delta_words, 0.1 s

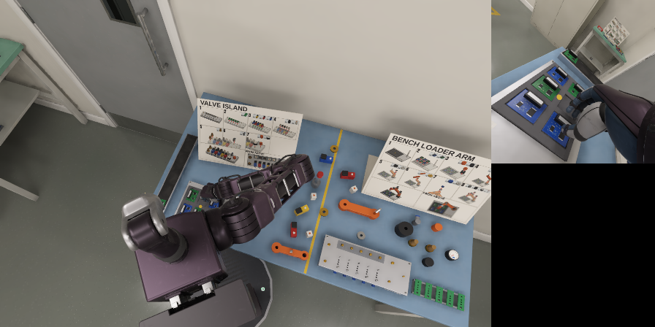R -181 1204 377, 7 100 -3, -94 7 34, 20, tips 12 23 105, 20 56 105, 5 55 105, -8 34 55, -18 33 50. Base. Camera 2076, -3 91 41, 100 3 0

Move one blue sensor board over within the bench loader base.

R down 16 tipaway 0 open 1t500500500m500500500r500500500l500500500 B500500500
